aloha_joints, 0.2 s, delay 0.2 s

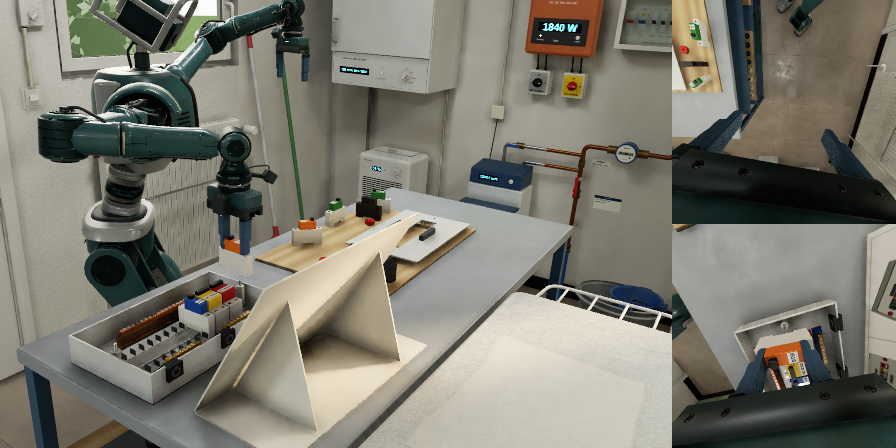R joints 73 113 -75 120 -85 86 -37, 252 -503 149, 0 0 -100, 69 -72 -1, 44. L joints 139 52 -114 82 -63 109 -116, 447 343 392, 0 0 -100, -57 82 0, 110. Torso joints 427. Base. Camera 248 -1694 624, 16 93 -34, 99 -16 4
[2.423, 0.903, -1.993, 1.429, -1.101, 1.909, -2.033, 1.00, 1.274, 1.969, -1.313, 2.087, -1.476, 1.504, -0.639, 0.40, 0.427, 0.000, 0.000, 0.000]

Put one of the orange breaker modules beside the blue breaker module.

[2.423, 0.903, -1.993, 1.430, -1.102, 1.908, -2.033, 1.00, 1.297, 2.166, -1.399, 1.949, -1.452, 1.467, -1.024, 0.29, 0.427, 0.000, 0.000, 0.000]
